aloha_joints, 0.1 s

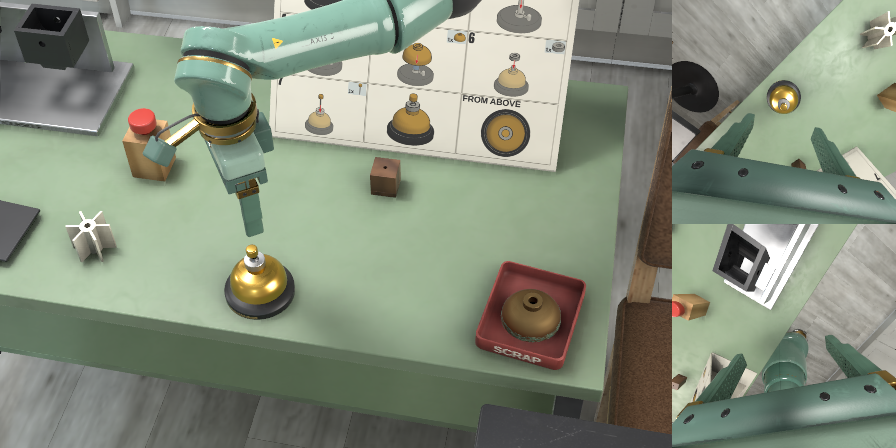R joints 108 25 -114 97 -104 83 -136, 469 -105 254, 0 0 -100, 0 -100 0, 110. L joints 59 44 -42 62 97 -117 -145, 547 437 179, 0 0 -100, -18 -98 0, 80. Torso joints 381. Base. Camera 852 1260 1114, -30 -58 -75, -85 52 -6
[1.028, 0.761, -0.732, 1.084, 1.695, -2.048, -2.527, 0.72, 1.885, 0.431, -1.993, 1.698, -1.816, 1.456, -2.368, 1.00, 0.381, 0.000, 0.000, 0.000]

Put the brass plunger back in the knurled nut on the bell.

done
